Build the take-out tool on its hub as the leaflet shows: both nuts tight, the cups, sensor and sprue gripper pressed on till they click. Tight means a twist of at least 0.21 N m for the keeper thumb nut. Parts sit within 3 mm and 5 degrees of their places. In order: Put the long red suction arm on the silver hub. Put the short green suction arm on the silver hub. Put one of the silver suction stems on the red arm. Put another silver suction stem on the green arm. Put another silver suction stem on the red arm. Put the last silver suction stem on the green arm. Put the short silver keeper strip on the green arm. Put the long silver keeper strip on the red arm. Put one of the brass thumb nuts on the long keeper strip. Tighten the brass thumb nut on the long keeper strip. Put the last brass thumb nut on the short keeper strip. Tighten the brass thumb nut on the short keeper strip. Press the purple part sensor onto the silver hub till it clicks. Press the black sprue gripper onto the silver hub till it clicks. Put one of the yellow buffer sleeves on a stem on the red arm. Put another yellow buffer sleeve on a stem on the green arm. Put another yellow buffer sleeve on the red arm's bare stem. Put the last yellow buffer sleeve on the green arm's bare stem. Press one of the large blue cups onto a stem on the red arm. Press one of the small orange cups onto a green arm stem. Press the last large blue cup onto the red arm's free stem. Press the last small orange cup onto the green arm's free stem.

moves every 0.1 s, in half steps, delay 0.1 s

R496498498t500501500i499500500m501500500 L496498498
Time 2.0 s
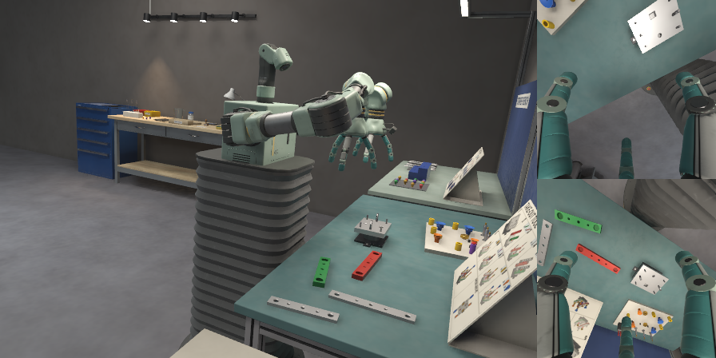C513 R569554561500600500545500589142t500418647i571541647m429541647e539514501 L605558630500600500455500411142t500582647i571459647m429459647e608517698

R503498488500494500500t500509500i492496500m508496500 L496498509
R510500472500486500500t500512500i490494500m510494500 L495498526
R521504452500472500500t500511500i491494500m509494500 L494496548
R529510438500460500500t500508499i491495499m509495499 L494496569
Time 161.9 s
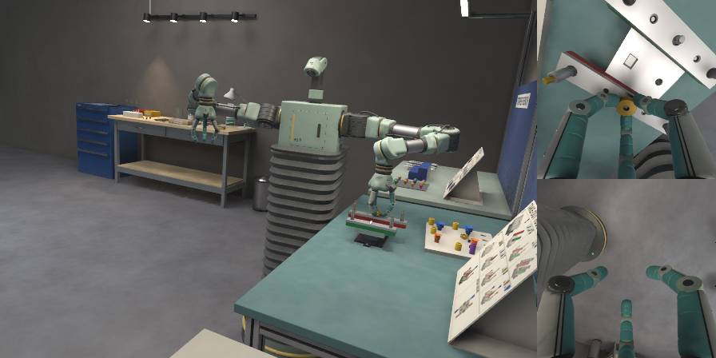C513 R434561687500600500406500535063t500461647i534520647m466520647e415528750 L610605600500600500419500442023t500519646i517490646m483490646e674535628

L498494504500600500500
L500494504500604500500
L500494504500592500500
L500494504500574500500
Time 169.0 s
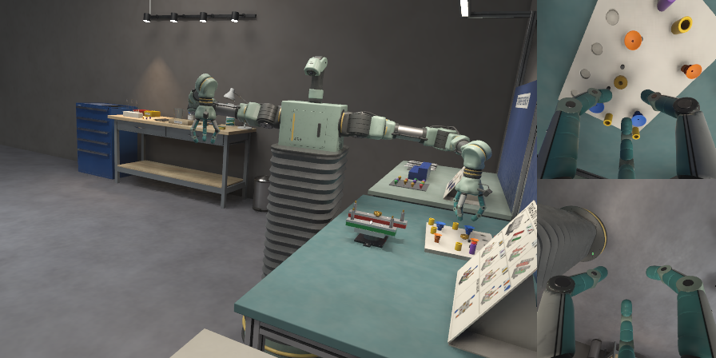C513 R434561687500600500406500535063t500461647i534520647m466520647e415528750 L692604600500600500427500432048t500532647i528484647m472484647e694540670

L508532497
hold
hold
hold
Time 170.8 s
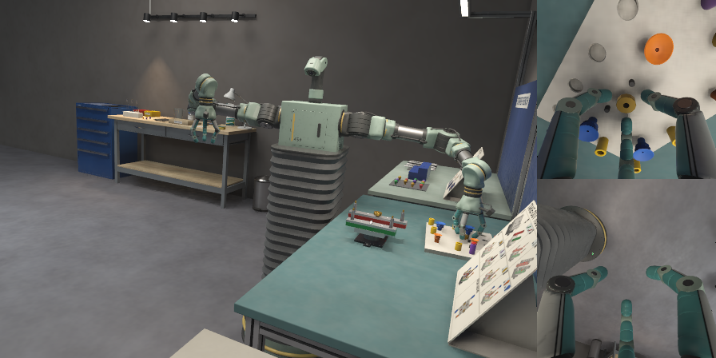C513 R434561687500600500406500535063t500461647i534520647m466520647e415528750 L695620599501600500433500426048t500532647i528484647m472484647e693541666

L501500503t500488500i489506500m511506500
L501500503t500496498i495503498m505503498
Lt500491496i488507494m512507494
L501498503t500487493i483510490m516509491
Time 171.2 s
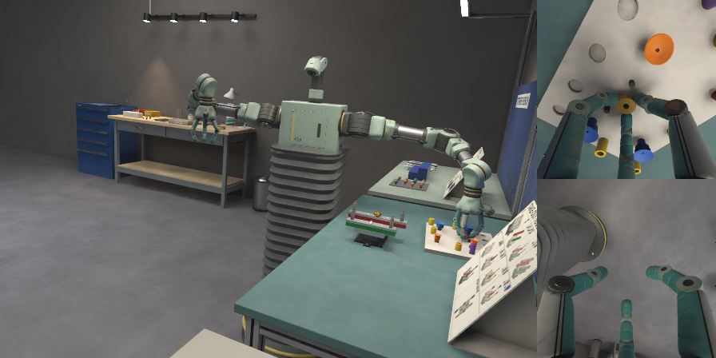C513 R434561687500600500406500535063t500461647i534520647m466520647e415528750 L695620599501600500433500426027t500521647i519489647m481489647e693541666

L499482502500498500500t500486494i483510491m516509492e500506504
L497460501500494500500t500488495i485509492m514508493
L489434500499480502500
L479418497499466502500
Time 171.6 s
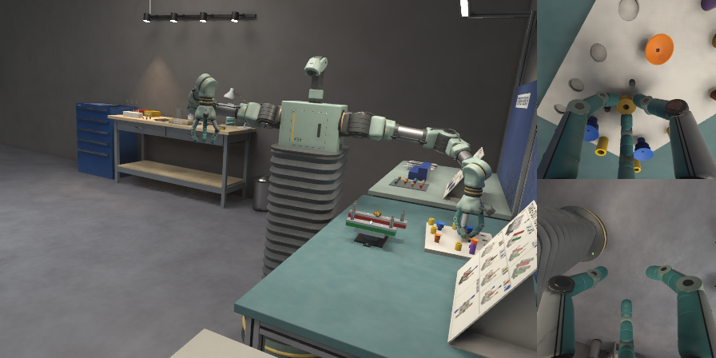C513 R434561687500600500406500535063t500461647i534520647m466520647e415528750 L695619599501600500434500425025t500519645i518490646m482490645e693541667

L463412495500456500500
L447414492500450500500
L431422487500448500500t500487494i482509491m516509492
L421430485500446500500t500486493i480510489m518510490
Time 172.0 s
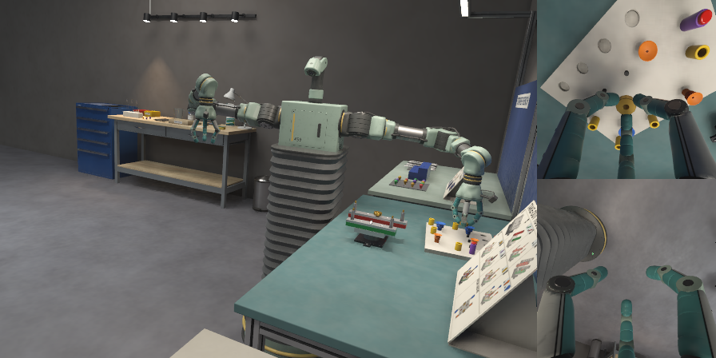C513 R434561687500600500406500535063t500461647i534520647m466520647e415528750 L690607598500600500450500414025t500519646i518490646m482490645e693540668

L414442482500446500500t500484493i478511488m520512489
L408450482500446500500i479511488
L403458482500448500500
L401464481500448500500
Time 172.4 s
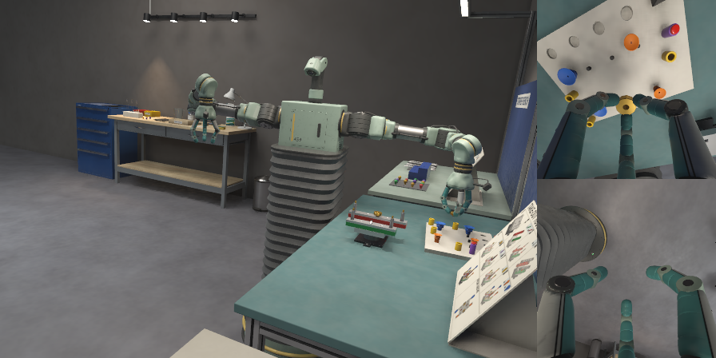C513 R434561687500600500406500535063t500461647i534520647m466520647e415528750 L678597595500600500476500403024t500519646i518490646m482490645e693538664

L400470480500446500500t500488494i483510491m516509491
L400474480500446500500t500491496i487507494m512507494
L399478482501446503500t500490495i486508493m513508493
L397482481501446503500m513508494
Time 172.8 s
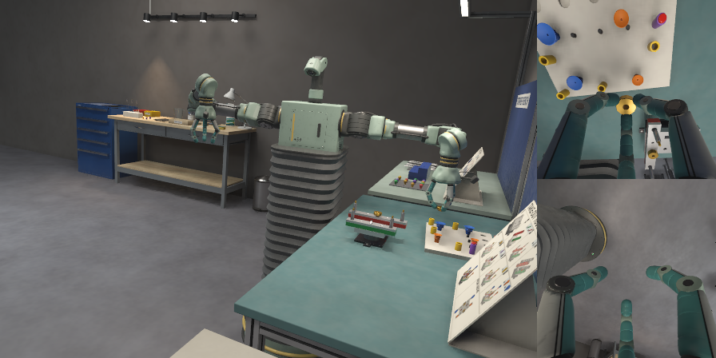C513 R434561687500600500406500535063t500461647i534520647m466520647e415528750 L662593592501600500504500400024t500519646i518490646m482490646e690536656

L397484481499446502500t500488495i484509492m515509493
L397486481500446500500t500490496i487507494m512507495
L398488479500446500500m512507494e461470429
L398490479500446500500e456468426
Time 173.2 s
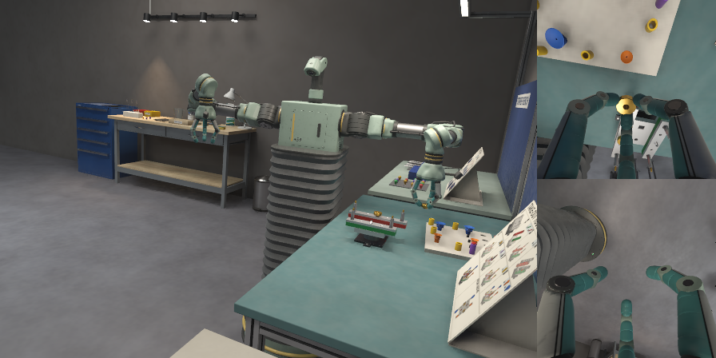C513 R434561687500600500406500535063t500461647i534520647m466520647e415528750 L647590588500600500532500405025t500519646i518490646m482490646e686533646

L397494481499448502500t500491496e451466426
L397496481499448502500e451470428
L397496481499446502500e443478425
L398494479500446500500e441480426
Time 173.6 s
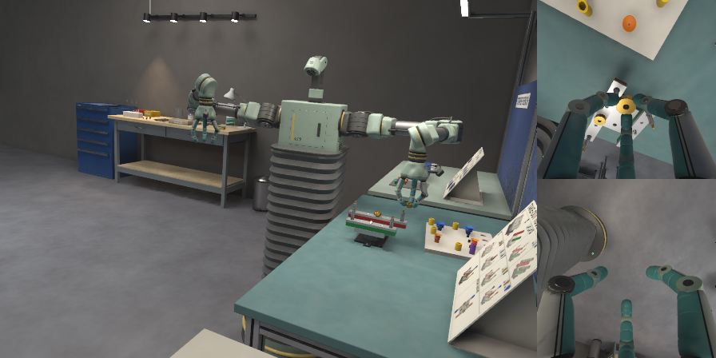C513 R434561687500600500406500535063t500461647i534520647m466520647e415528750 L631590585500600501557500418025t500520646i518490646m482490646e679528635

L395498480500446500500e436482426
L396500479499446502500t500489495i486507493m513508493
L397506481499446502500t500491496i488506494m511507494
L401514481499448502500t500490496i487507494m512507494
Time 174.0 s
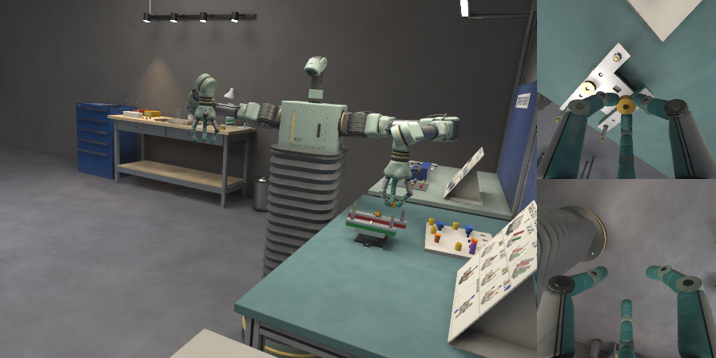C513 R433561687500600500406500535063t500461647i534520647m466520647e415528750 L617589582500600501576500435025t500520646i518490646m482490646e670525624

L417530486500452500500t500491496m511507495
L438542488500460500500
L461544494500472500500
L481538498
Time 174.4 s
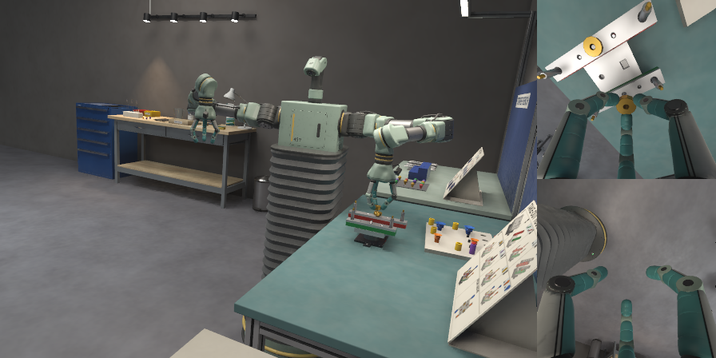C513 R433561687500600500406500535063t500461647i534520647m466520647e415528750 L601593578500600501592500460025t500520646i518490646m482490646e660526615

L494526499
hold
hold
L501500503
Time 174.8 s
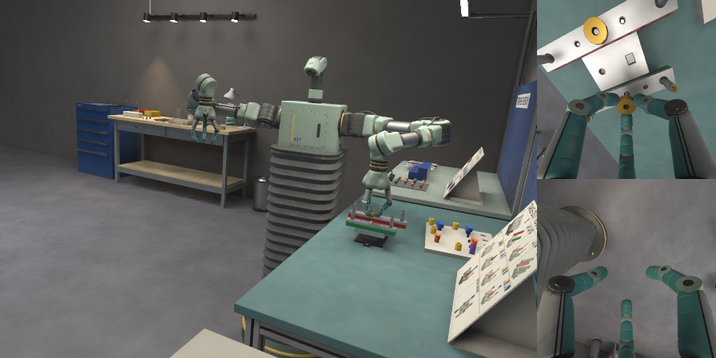C513 R433561687500600500406500535063t500461647i534520647m466520647e415528750 L598599578500600501594500466025t500520646i518490646m482490646e658528613

hold
hold
L502500501499500502500
L502504501i488506494
L502508501498500504500
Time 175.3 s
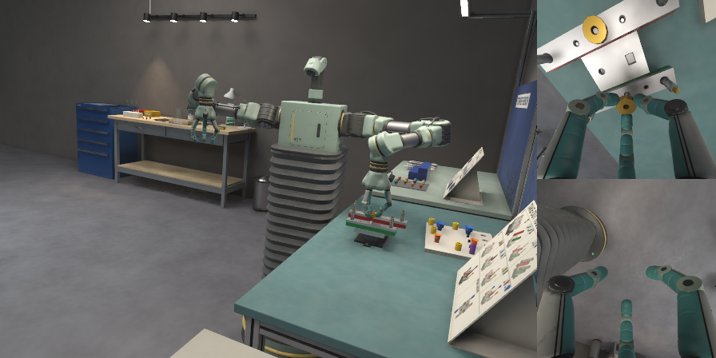C513 R433561687500600500406500535063t500461647i534520647m466520647e415528750 L598599578500600501594500466025t500520646i518490646m482490646e658529613

L502512501
L502512501497500503500
L502514501
L503514503
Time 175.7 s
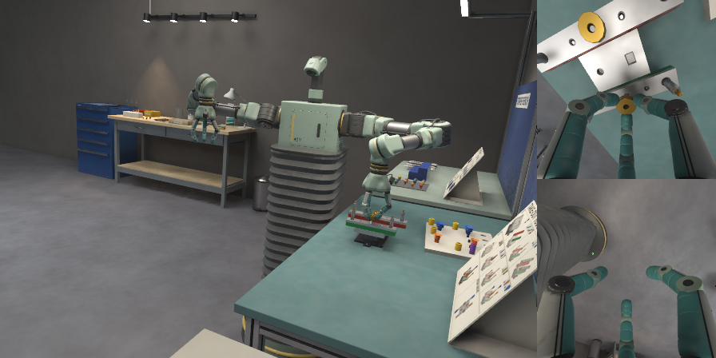C513 R433561687500600500406500535063t500461647i534520647m466520647e415528750 L598601577498600500594501466025t500520646i518490646m482490646e659530613

L501514503
L501512503t500490496i487507494m513507494
L502498501t500489495i485509493m515509492
Lt500487494i483510491m518510490
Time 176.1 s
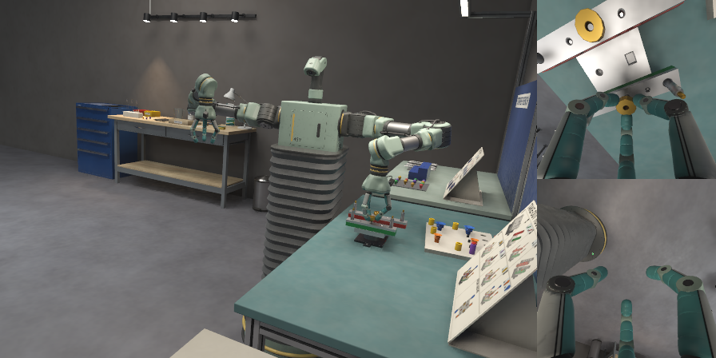C513 R433561688500600500406500535063t500461647i534520647m466520647e415528750 L598602578498600499594501466024t500519646i517490646m482490646e659531614

hold
hold
hold
hold
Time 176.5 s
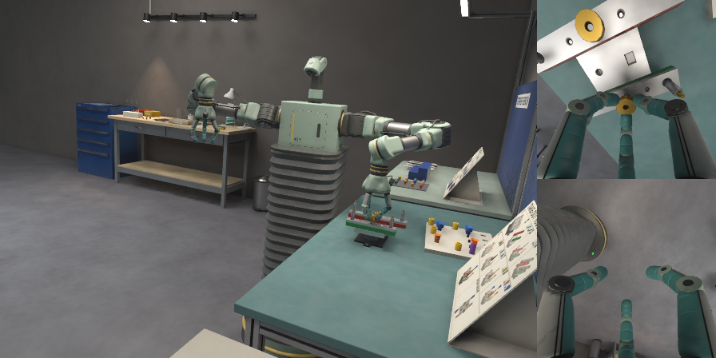C513 R433561687500600500406500535063t500461647i534520647m466520647e415528750 L598602577498600499594501466024t500519646i518490646m482490646e659531613

Li483509491m516510491
L503496503t500491496i487507494m512508494
L503492503499500502500
L503492503500500504500
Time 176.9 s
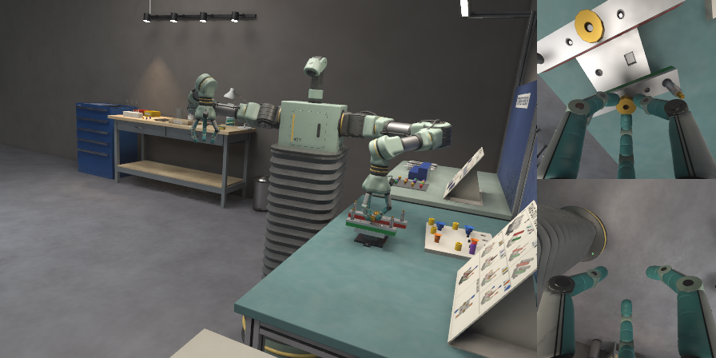C513 R433561687500600500406500535063t500461647i534520647m466520647e415528750 L599602577498600499594501466024t500519646i518490646m482490646e659531614

L503492503499500506500t500490496
L503496503499500506500
L503502503
L501506503
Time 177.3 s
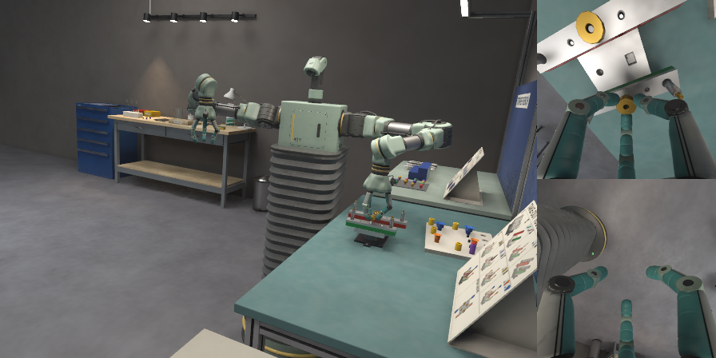C513 R433561687500600500406500535063t500461647i534520647m466520647e415528750 L599602578495600499594504466025t500520646i518490646m482490646e660531615

L502508501
L502508501
L501510503
hold
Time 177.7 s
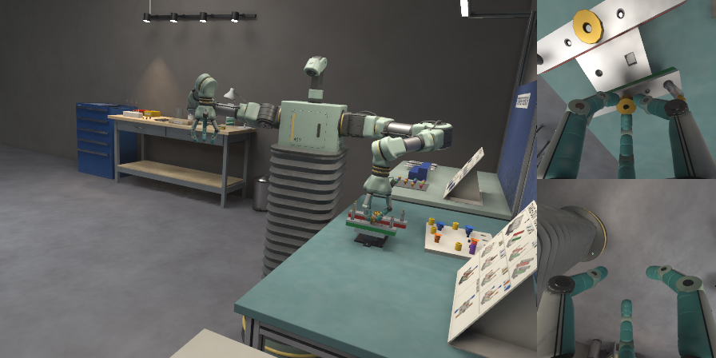C513 R433561687500600500406500535063t500461647i534520647m466520647e415528750 L599603578495600499594504466025t500520646i518490646m482490646e661531615

L501504503
hold
Lt500488494i485507493m514510492
Lt500486493i483509491m516511490
Lt500485493m517511490
Lt500485493i481510490m518512489
L501500503502502496500t500484493m519512489
L500500504501504492500
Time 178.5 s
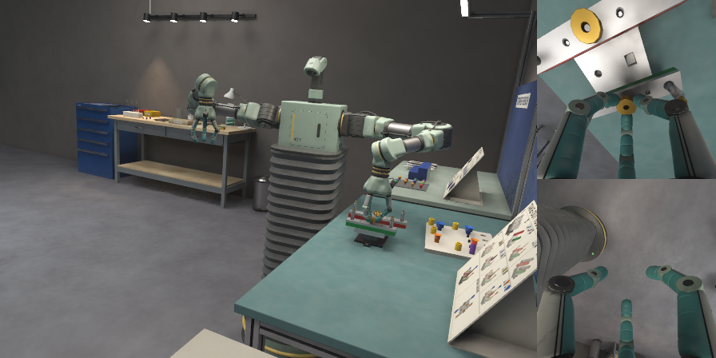C513 R433561687500600500406500535063t500461647i534520647m466520647e415528750 L599604578495600499594504466024t500519646i517490646m482490645e661532615

L498500504502514490500i481511490
L498500504501528492500
L500500504502558495500
L500500504501592498500i483510491m519510490
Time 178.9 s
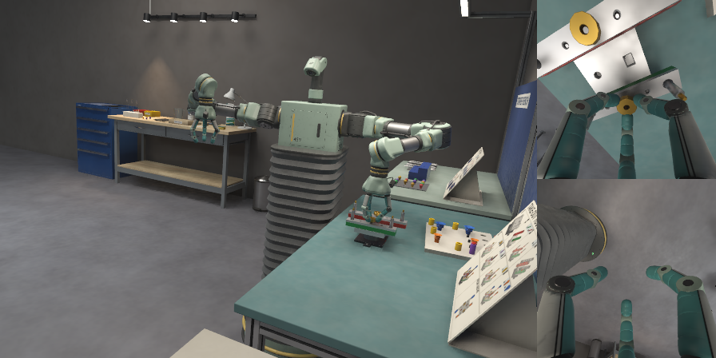C513 R433561687500600500406500535063t500461647i534520647m466520647e415528750 L599604578499600500592501461024t500520646i517490645m482491645e659531613

L501500503501622498500
L501500503500638500500t500485492i484510491m518509490
L500500504500646500500t500485493e488482493
L500500504500648500500i485509492m517509491
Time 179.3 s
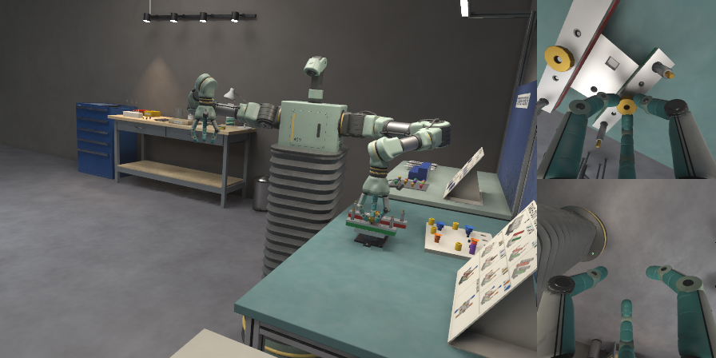C513 R433561687500600500406500535063t500461647i534520647m466520647e415528750 L599604578500600500559500419024t500520646i517490646m482491645e658529613

L500500504500648500500
L500500504500648500500t500484492i483510491m518509491
L500500504501650498500
L500500504501650498500
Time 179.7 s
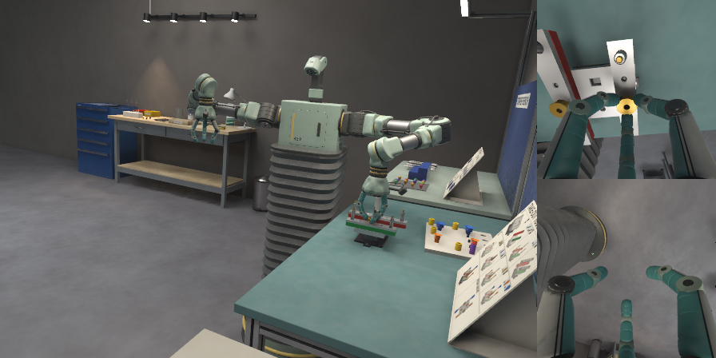C513 R433561687500600500406500535063t500461647i534520647m466520647e415528750 L599604578500600500486500401024t500520646i517491646m482491645e657527613

L500500504501650498500e491478496
L500500504500648500500
L502500505502648501500m516511491
L502500505502648501500
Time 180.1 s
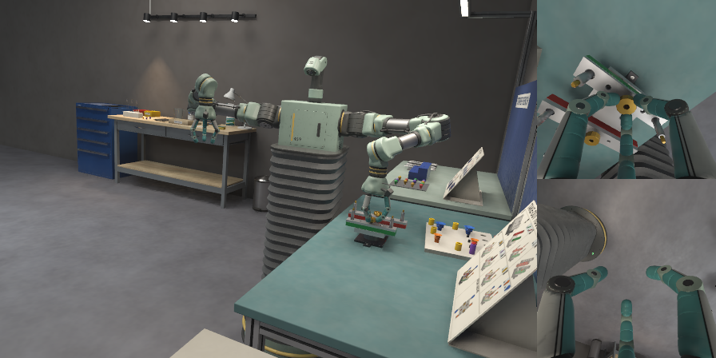C513 R433561687500600500406500535063t500461647i534520647m466520647e415528750 L599604578501600500420500440024t500520646i518491646m483490645e656524612

L502500505500648500500
L502500505500650500500
L502500505500650500500
L500500504501650498500
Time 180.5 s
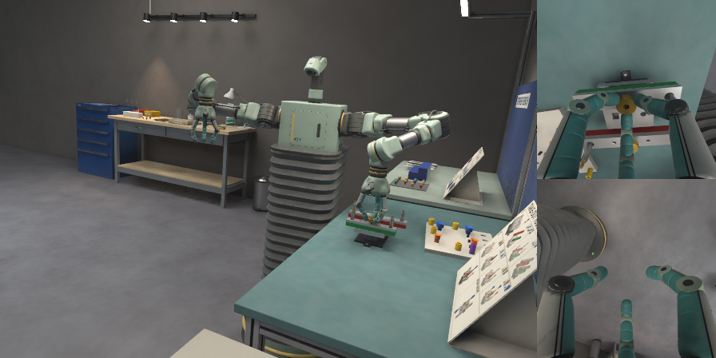C513 R433561687500600500406500535063t500461647i534520647m466520647e415528750 L599604578500600499401500514024t500520646i518491646m483490645e656522612

L500500504501648498500
L500500504501648498500e495494498
L502500505503648499500
L503498503502648501500
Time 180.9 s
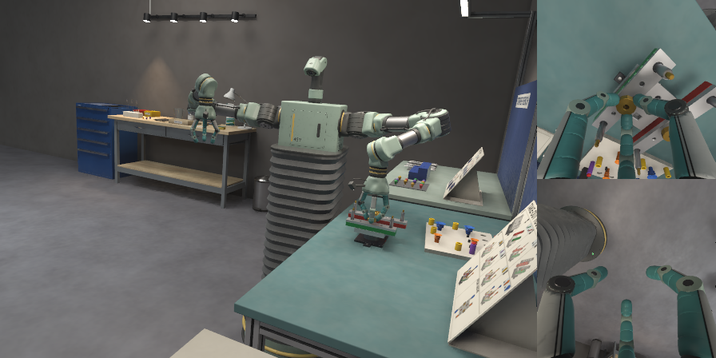C513 R433561687500600500406500535063t500461647i534520647m466520647e415528750 L599604578500600499440501580024t500519645i518490646m483490645e655520612

L503498503502648501500
L503498503500648500500
L503498503500622500500
L500498504500580500500
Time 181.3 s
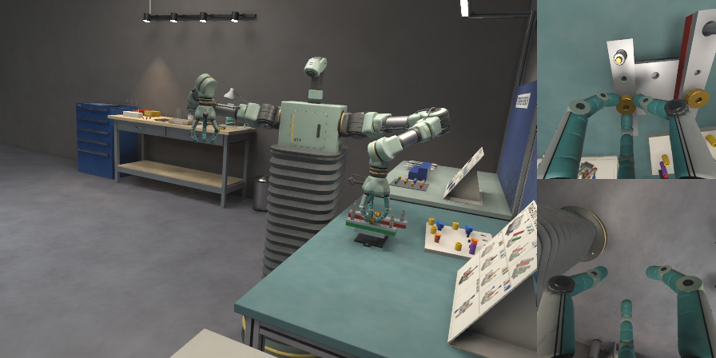C513 R433561687500600500406500535063t500461647i534520647m466520647e415528750 L599604578499600500514500599024t500519645i517490646m482490645e655519612

hold
hold
hold
hold
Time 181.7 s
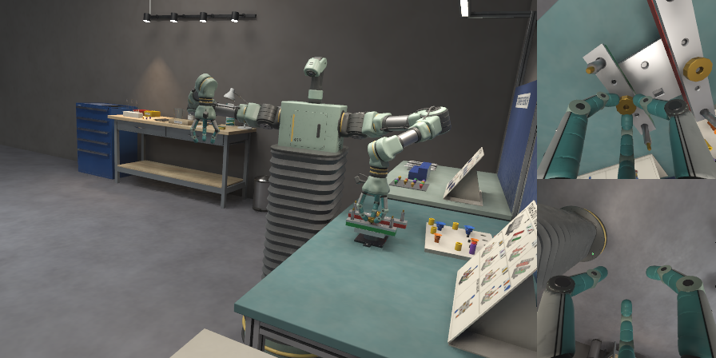C513 R433561687500600500406500535063t500461647i534520647m466520647e415528750 L599604578499600500547501588024t500519645i517490646m482491646e655518612

Lt500486494
L501496503t500493497i492505496m509505496
L501494503t500501500i500500501m500500501
L501490503t500502500i501499500m499499500
L501488503t500503500i502499500m498499500
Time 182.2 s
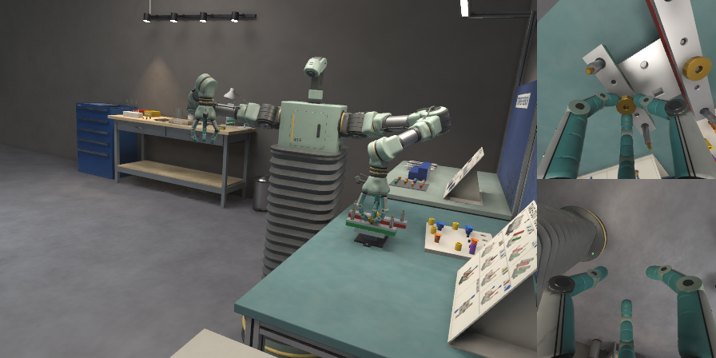C513 R433561687500600500406500535063t500461647i534520647m466520647e415528750 L599603578499600500547501588027t500521646i518489647m481490647e655518612

L501488503t500503500i503498499m497499499
L501488503t500505500i506497499m495497499
Lt500505500i505497500m496497500
L502494501t500504501
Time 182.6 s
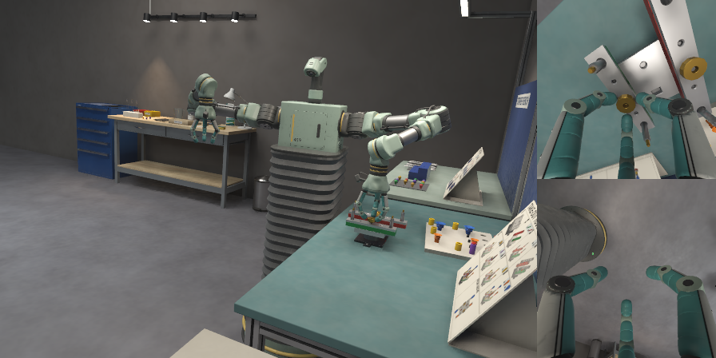C513 R433561687500600500406500535063t500461647i534520647m466520647e415528750 L599602578499600500547500588036t500525646i522487646m477488646e655518612

Lt500503501i502499501
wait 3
L501506503500498500500
L501514503500494500500
L501514503500480500500
